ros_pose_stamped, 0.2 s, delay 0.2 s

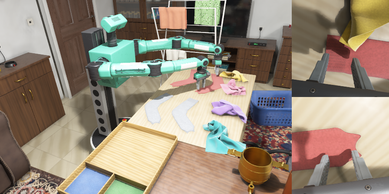R 691 189 817, 1 0 -100, -55 -83 0, 42. L 745 494 815, 0 0 -100, 32 -95 0, 42. Base. Camera 1079 -1364 1668, -42 75 -51, 89 46 -7
right_pose: {position: {x: 0.6913, y: 0.1886, z: 0.8175}, orientation: {x: -0.958, y: 0.287, z: -0.003, w: 0.001}}
right_gripper: {position: 0.0420}
left_pose: {position: {x: 0.7447, y: 0.4945, z: 0.8149}, orientation: {x: -0.987, y: -0.162, z: -0.002, w: 0.000}}
left_gripper: {position: 0.0420}
base: {forward: 0.0000, left: 0.0000, turn_left: 0.000}

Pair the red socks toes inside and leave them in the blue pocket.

right_pose: {position: {x: 0.6952, y: 0.1882, z: 0.8006}, orientation: {x: -0.958, y: 0.288, z: 0.001, w: -0.003}}
right_gripper: {position: 0.0520}
left_pose: {position: {x: 0.7409, y: 0.4926, z: 0.8019}, orientation: {x: -0.987, y: -0.162, z: 0.003, w: -0.001}}
base: {forward: 0.0001, left: 0.0000, turn_left: 0.000}
